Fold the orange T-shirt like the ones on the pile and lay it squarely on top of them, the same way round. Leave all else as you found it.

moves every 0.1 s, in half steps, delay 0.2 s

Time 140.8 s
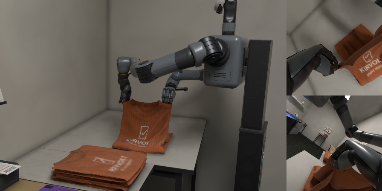C510 R538583635483580443478440423000t517543621i524556625m506555624r487550621e626547723 L475584651485583447477444420000t517457621i524442624m506444623r487447621e504532575

R503532523 L504530525498500501500
R505532524498500501500 L505532524
R510534523498498501500e511506494 L507534522
R510534523498500501500e509506496 L508534524
R509534521497500500500e510510493 L507534522
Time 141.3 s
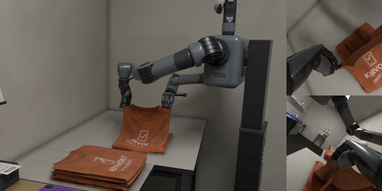C510 R539592642483579441478439424000t517543621i524556625m506555624r487550621e629550721 L476593658484582445477443421000t517457621i524442624m506444623r487447621e507534583

R509536521497500500500e510512490 L507534522
R511536521498500501500e510510490 L507534522
R513536520498500501500e508510491 L509536521
R512534519e507510492 L509534518
R509522511e504506495 L504520512
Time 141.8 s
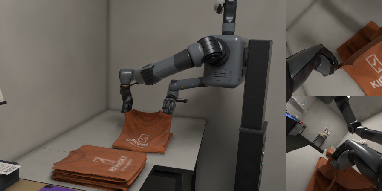C510 R541602648482578439479437425000t517543621i524556625m506555624r487550621e632553719 L478603664484582445477443421000t517457621i524442624m506444623r487447621e511537591

R502506503500500500500e499502498 L501506504
hold
hold
hold
hold
